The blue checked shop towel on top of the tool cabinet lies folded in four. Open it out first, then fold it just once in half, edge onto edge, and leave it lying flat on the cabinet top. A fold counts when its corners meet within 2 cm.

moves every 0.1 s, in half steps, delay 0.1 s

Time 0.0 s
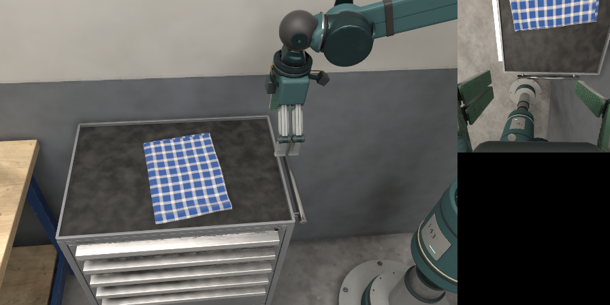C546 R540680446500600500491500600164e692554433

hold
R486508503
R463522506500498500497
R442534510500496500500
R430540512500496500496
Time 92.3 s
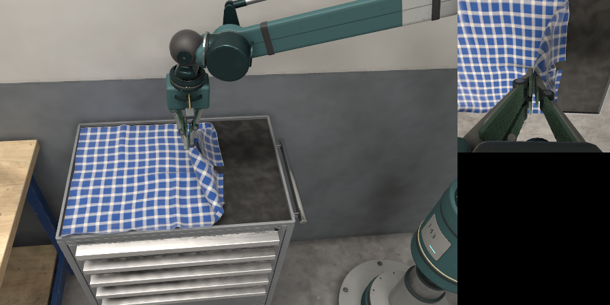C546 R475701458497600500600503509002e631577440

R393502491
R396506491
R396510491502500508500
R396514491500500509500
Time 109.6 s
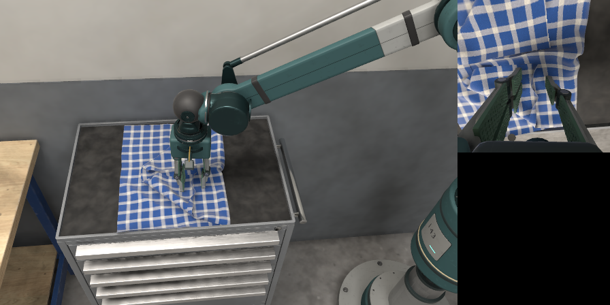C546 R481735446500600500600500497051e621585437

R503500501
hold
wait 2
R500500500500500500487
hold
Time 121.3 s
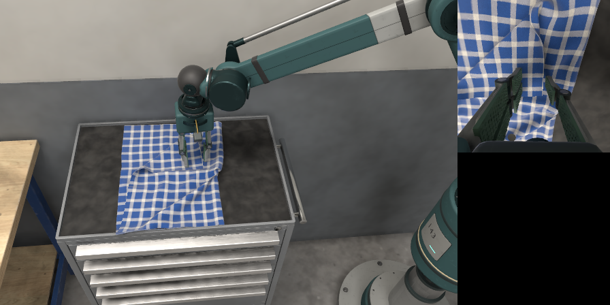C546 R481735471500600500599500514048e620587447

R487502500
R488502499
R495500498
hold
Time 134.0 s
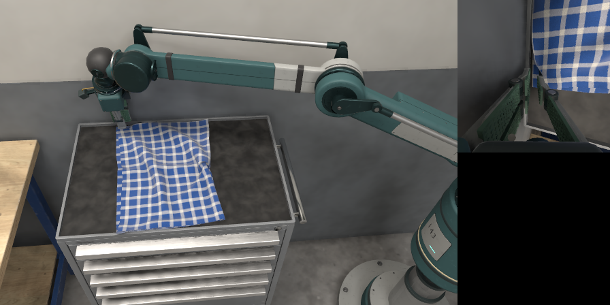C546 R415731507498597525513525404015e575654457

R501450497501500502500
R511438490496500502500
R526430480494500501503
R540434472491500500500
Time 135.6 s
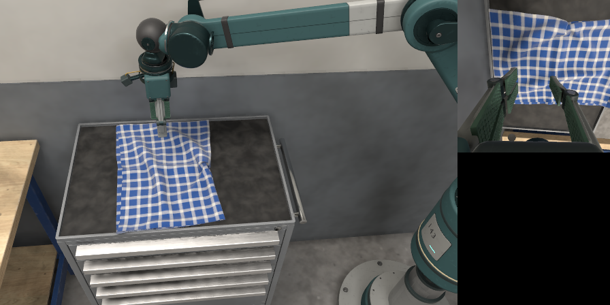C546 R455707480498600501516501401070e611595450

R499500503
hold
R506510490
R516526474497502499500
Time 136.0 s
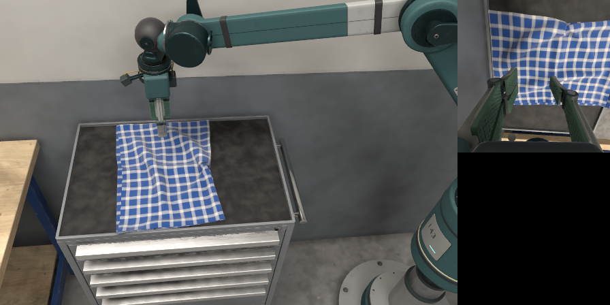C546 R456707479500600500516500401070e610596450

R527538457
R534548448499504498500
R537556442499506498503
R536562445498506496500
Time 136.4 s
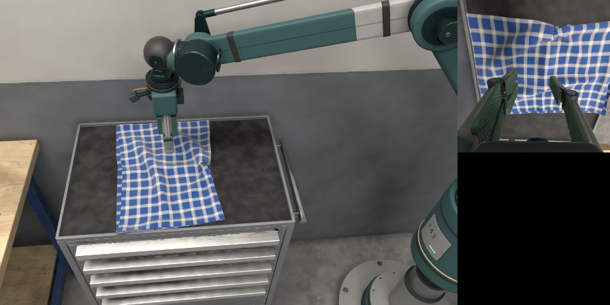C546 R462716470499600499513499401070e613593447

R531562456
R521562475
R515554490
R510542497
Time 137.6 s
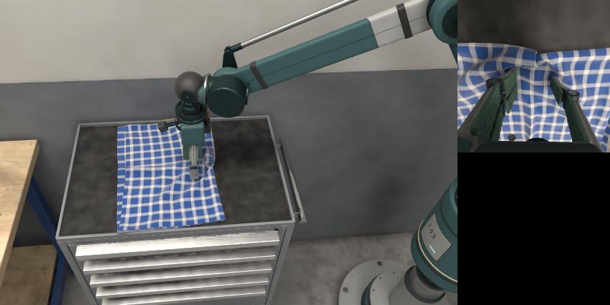C546 R481735463500600498512498401073e619587444

R540500504
R533500503
R523498501
hold
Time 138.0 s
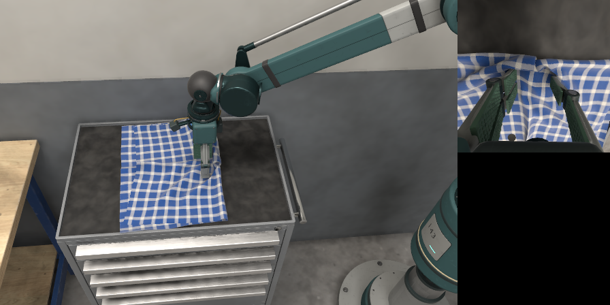C546 R489735464500600498511498401073e625582444

R501502502
hold
hold
hold
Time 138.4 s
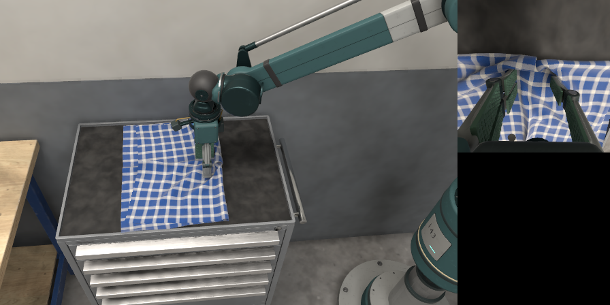C546 R490735464501600498511498401073e625582444

R500502500
R500510500
R500514500501500502500
R500512500
R501508497500500500504
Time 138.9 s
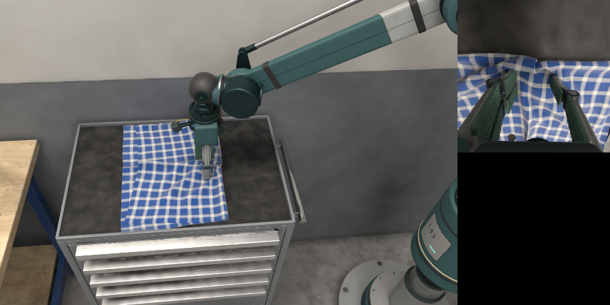C546 R490736464500600498511498401073e625582444

R499506498
R500506496497500499509
R499506494
R501504493497500499514
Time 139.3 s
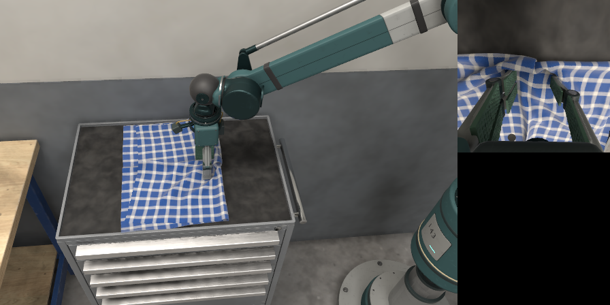C546 R490737463500600499511499401074e625582444

R500504496
R500504496
hold
hold
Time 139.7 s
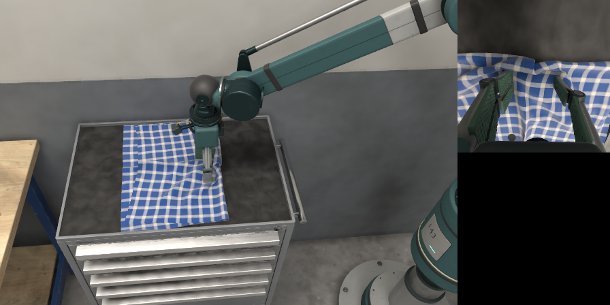C546 R490737462500600499511499401088e625582443

hold
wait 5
R500482500
R498460501498500501497
R493446504498490501500
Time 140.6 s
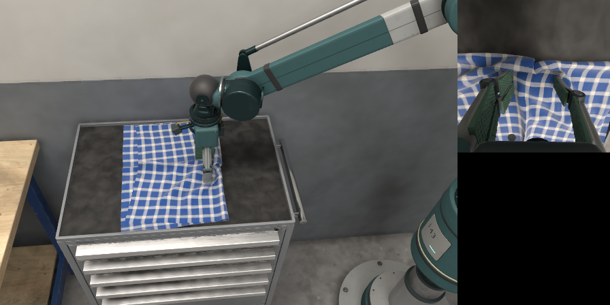C546 R490735462501600499511499401088e626582443

R484446504498476501494
R480456506500454500500
R479470507501432502490
R474478507501422502500
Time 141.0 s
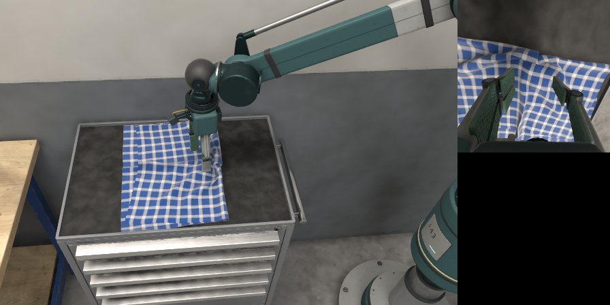C546 R486723463501600498537498407078e628580443

R472478508499420503495
R470480507499422503500
R469480510501424502496
R468484508502422504500
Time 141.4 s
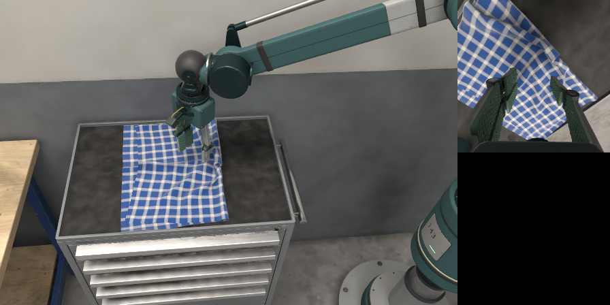C546 R481719464501600498580498439072e626582444

R469488510500422504500
R473490509499422503500
R473494509501422502495
R472496508501422502500
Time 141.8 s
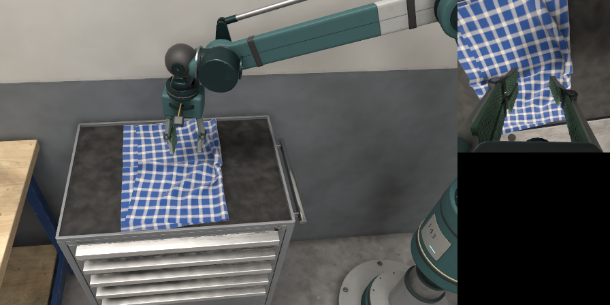C546 R474716466500600498600499496068e622585445

R472496508501422502500
R473496509499422503497
R473498509499422503495
R472500510502424504500
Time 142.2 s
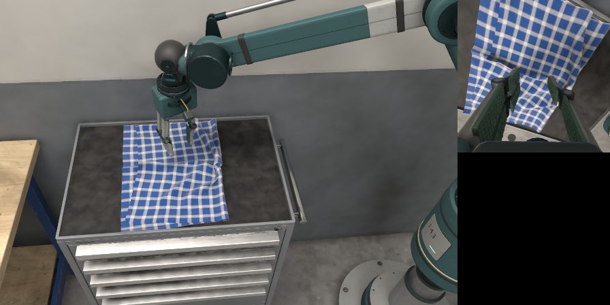C546 R468715468501600498584500554060e618588446

R472500508502424504497
R472500508501422502500
R472502510499422503500
R472502510499422503500
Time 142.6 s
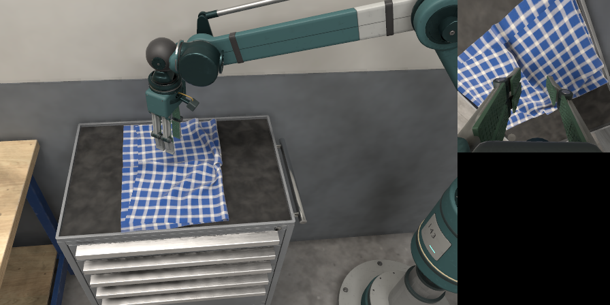C546 R462715470500600499539501592055e613592447

R471502513501422502500
R467504511501422502500
R470504511501422502497
R468506512499422503500
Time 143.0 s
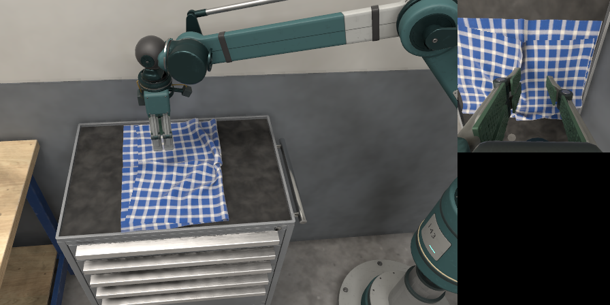C546 R454715473501600499471502596055e606600449

R469508514500422504496
R472508515500422504500
R473508512502422504500
R473508512501422502500
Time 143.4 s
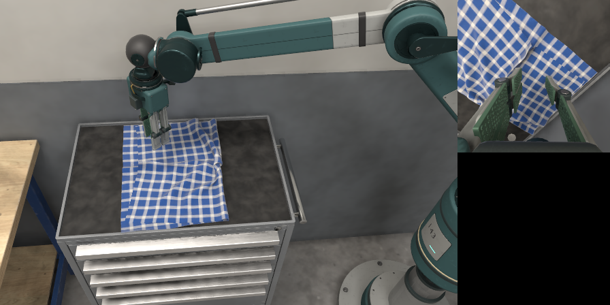C546 R448717476500600498427501568051e603604450

R474510511501424502500
R469520514500428504500
R465528516500434504500
R470530516500444504500
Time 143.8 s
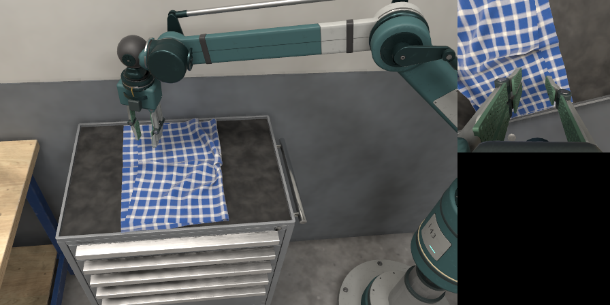C546 R441720479500600499400500509051e595613452

R479526511500456504500
R489516506500476504500
R496506500501492502500
R502498499
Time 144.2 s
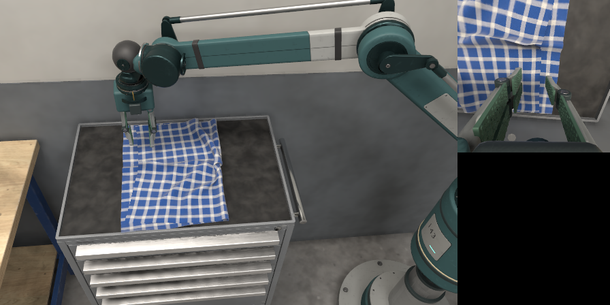C546 R437725481499600498402498482051e593617453

hold
R501502502501502502496
R500516504
R500532509503500501500
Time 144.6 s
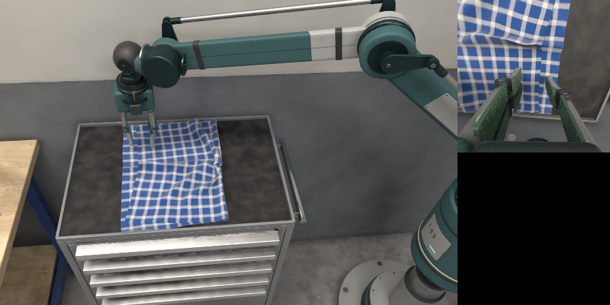C546 R437725481498600499402498482051e594616453

R497540508
R499538503
R500532500
R500524500
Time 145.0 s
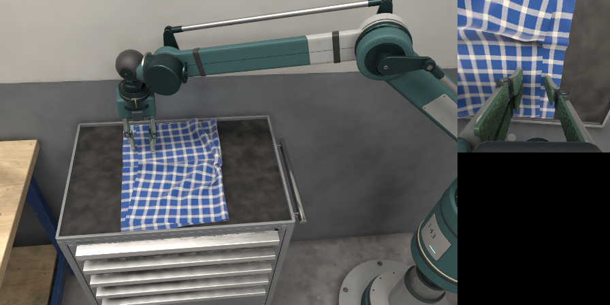C546 R437733482498600500402498482047e592618454

R500512500
hold
hold
hold
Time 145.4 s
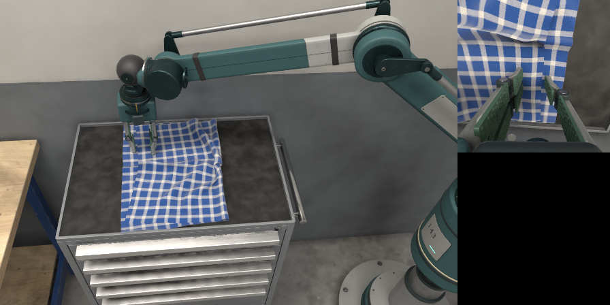C546 R437736482498600500402498482047e592619454

hold
hold
R500504500
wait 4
R497506499500498500488
R497506499497498499476
R503506501
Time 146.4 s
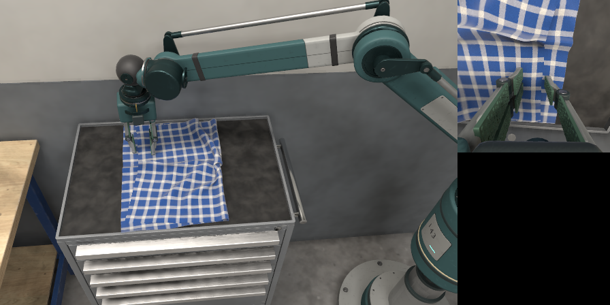C546 R437736482498600500402498481047e591620454

R508506503500500500464
R510506502501500502500
R512504501499500503490
R514502501498500501494
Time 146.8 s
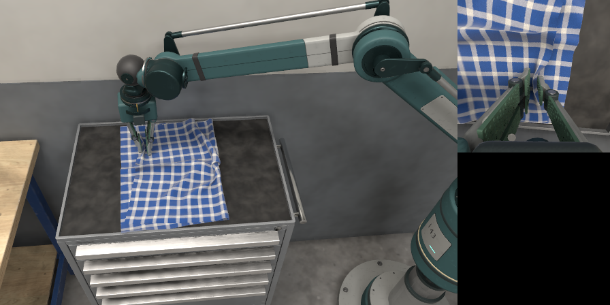C546 R439737483499600499402498481012e592618454

R514504504500500500494
R514504504500500500493
R513504502500500500492
R510502502500500500495
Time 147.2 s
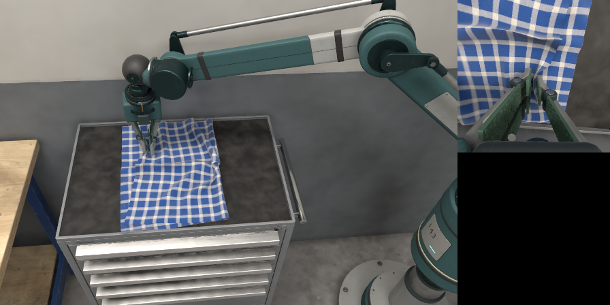C546 R442737483498600499402498481003e595615454

hold
R503502501
hold
hold
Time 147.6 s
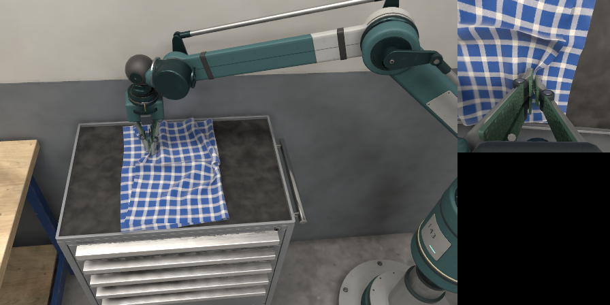C546 R443737483498600499402498481002e595615454

hold
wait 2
R495490498
R488480499
R486476499
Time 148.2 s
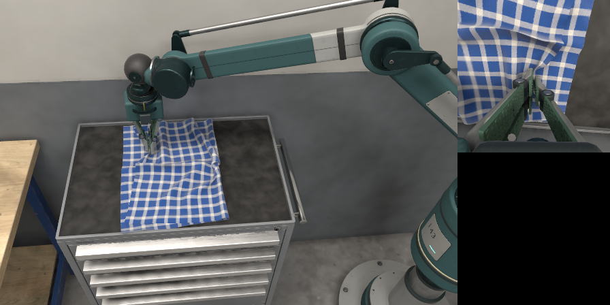C546 R442735483498600499402498481002e595615454

R487478500500500500500
R493486499
hold
hold
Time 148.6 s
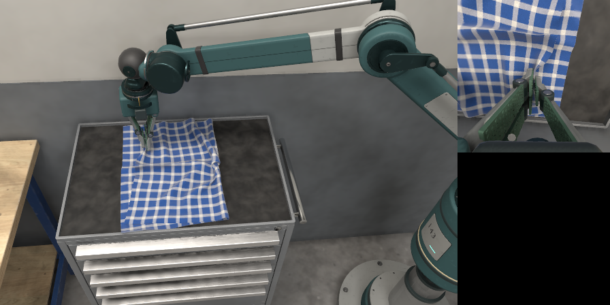C546 R440731483499600499402499481002e594616454

hold
hold
hold
R487498500
R470496500
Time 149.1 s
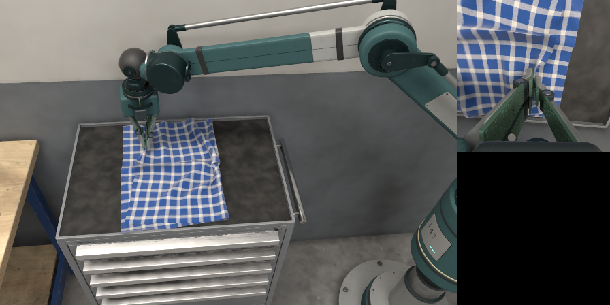C546 R439731483498600499402498481002e593617454

R462502500500504500500
R460506501501506502500
R466510500501506502500
R475510500501506502500
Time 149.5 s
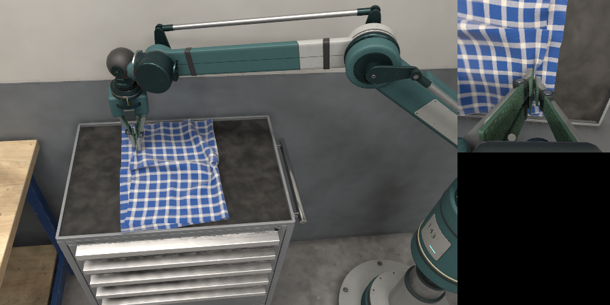C546 R431732483500600499401499483002e588625454

R487506500
hold
hold
hold
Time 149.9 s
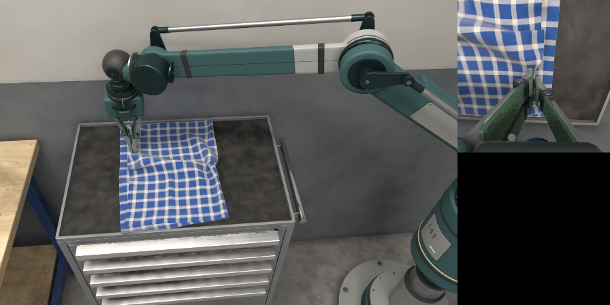C546 R429733483499600500401499486002e586629454

R500500500
hold
R497494499
R496480500
R491472500
R482474500
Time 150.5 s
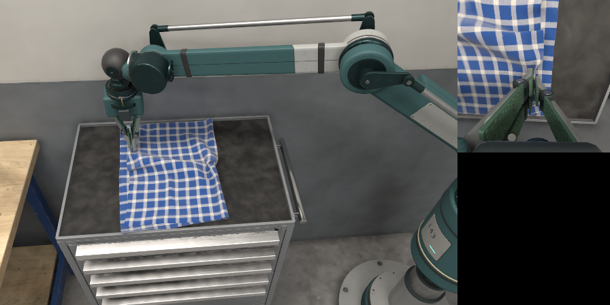C546 R428730483499600500401499486002e585629454

R478492498
R481518499
R487532500502500504500
R494530501
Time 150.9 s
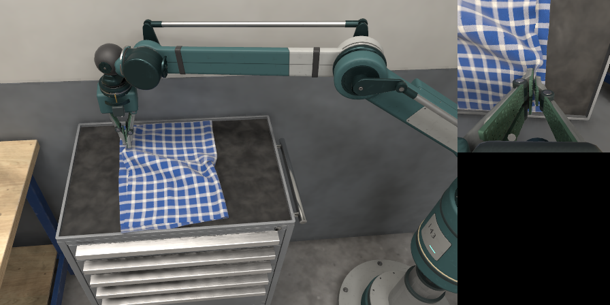C546 R424730483499600500401499485002e583635454

R497518499
hold
hold
hold
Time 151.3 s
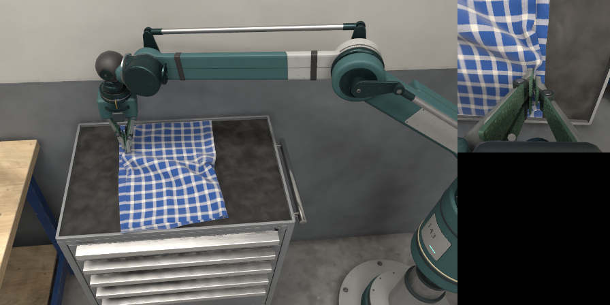C546 R423734483498600500401498485002e582635454

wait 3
R497500499500502500517
R493500499500500500536
R486500499
R483500498
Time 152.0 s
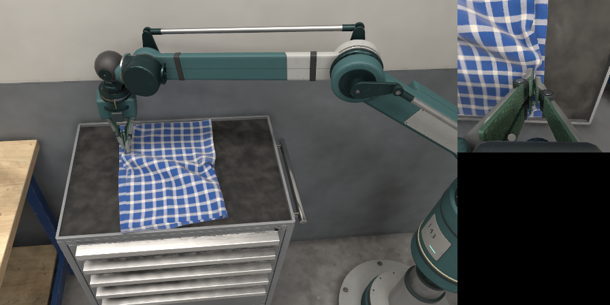C546 R423734483498600500401498486002e582636454

R482500496
R485500497
R487498498
R490490498
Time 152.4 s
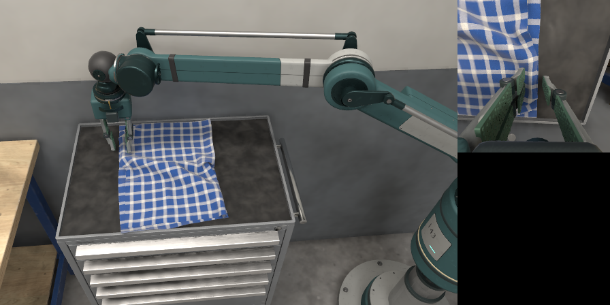C546 R419734482498600500401498485038e579643454

R491476500
R495458498
R500440496
R506434490500500500503
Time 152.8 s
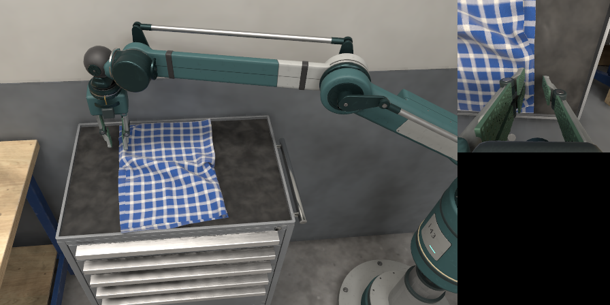C546 R417728482498600500401498485038e578646454

R528450481
R547472469
R559480462500498500504
R567488456499496498500
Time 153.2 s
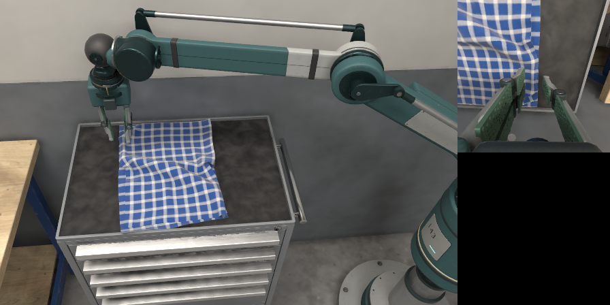C546 R423717478498600500401498486038e584632452

R578494450499496498504
R587496445498496496500
R592496443499496494500
R593498440499496494500
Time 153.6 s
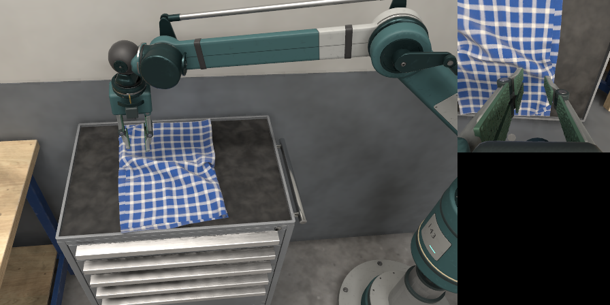C546 R439716467497600500402497483045e598608446

R594498437499496494504
R595502441
R594506439499496494500
R588516440
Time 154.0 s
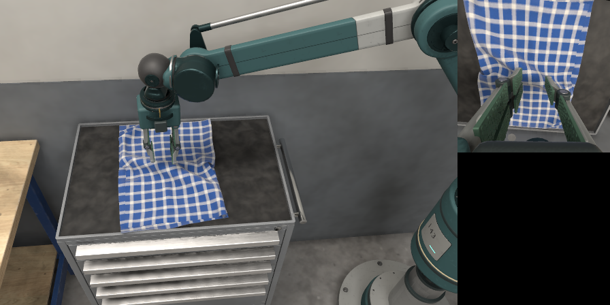C546 R463716452497600500402497480049e618587438

R583528443
R573532450
R563532456
R548528466
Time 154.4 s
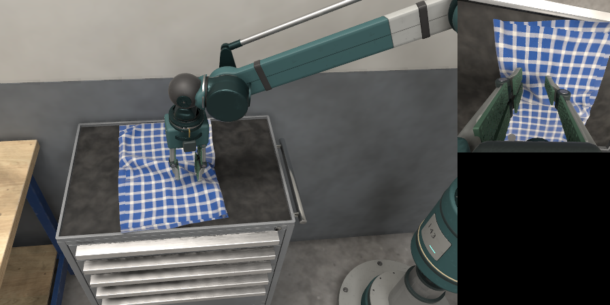C546 R480722441498600501402498479049e627580434

R535520472
R521512484
hold
hold
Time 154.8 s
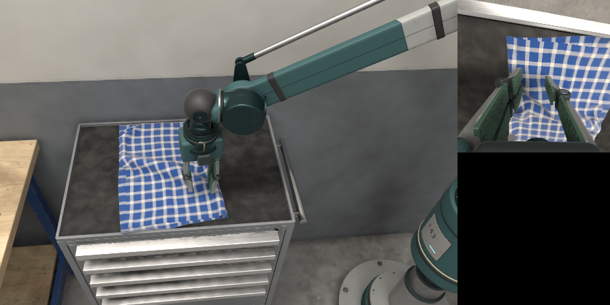C546 R487726436499600500402499479049e629578433

R500500500
R502500499499500498496
R503504489
R506510477500502500489
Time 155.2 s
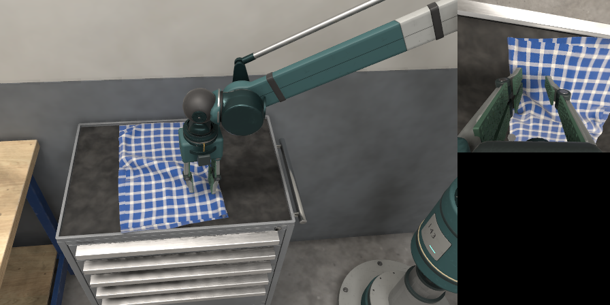C546 R487726436500600500402500479049e629579433

R511516465
R513520459499502498500
R510526463
R506532477
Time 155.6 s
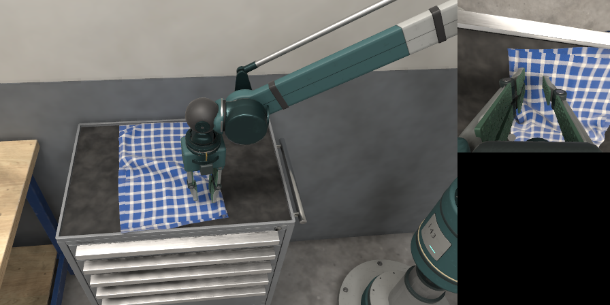C546 R490730428500600500402500480038e628579429

R503528489500500500500
R500524496
R501514497
hold
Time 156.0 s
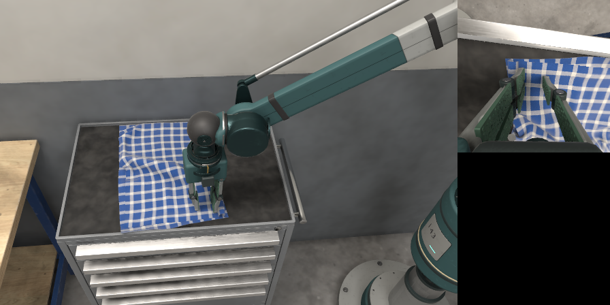C546 R490736426500600500402500481038e626581429

R500500500
hold
hold
hold
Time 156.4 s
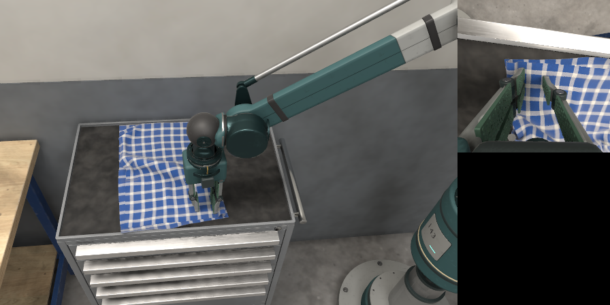C546 R490736425500600500402500481038e626581429

hold
R500502500
R500504500
R500506500
R499506498
R500506496500502500500
R502506490500506500500
R501506486501506502500
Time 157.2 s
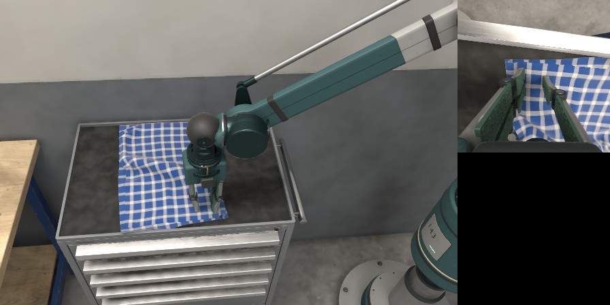C546 R490736425501600500402501482038e626581429

R500504487501506502500
R500504487500506500500
R501506488500506500500
R501504488500506500500
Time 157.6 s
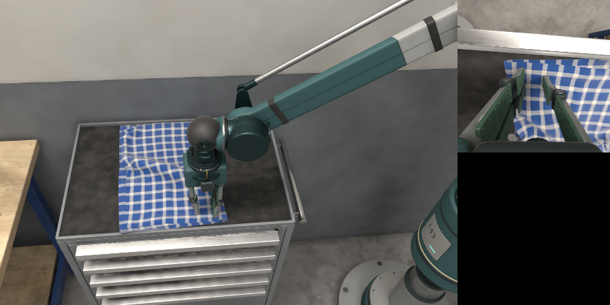C546 R491736422500600500401500487038e626581427

R502504490500504500500
R501504493
hold
hold
